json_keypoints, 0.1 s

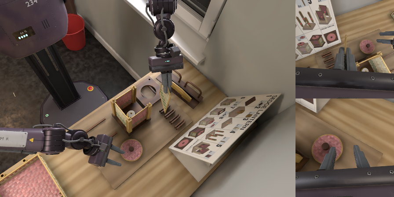R 622 -7 85, 56 43 -70, 61 -79 0, 39. L 578 254 303, 60 -32 -73, -47 -88 0, 3. Base. Camera 786 -74 943, -31 34 -89, 64 76 7
{"right": {"points": [555.0, -58.9, 169.3, 604.4, 16.5, 84.7, 640.5, -30.3, 84.8]}, "left": {"points": [506.0, 291.7, 390.9, 572.7, 243.6, 302.8, 583.3, 263.5, 302.8]}, "base": [0.0, 0.0, 0.000]}

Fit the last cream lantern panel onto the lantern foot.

{"right": {"points": [555.2, -59.0, 169.2, 604.6, 16.3, 84.6, 640.7, -30.4, 84.6]}, "left": {"points": [485.7, 270.9, 407.9, 559.4, 234.9, 319.8, 566.0, 253.8, 319.8]}}
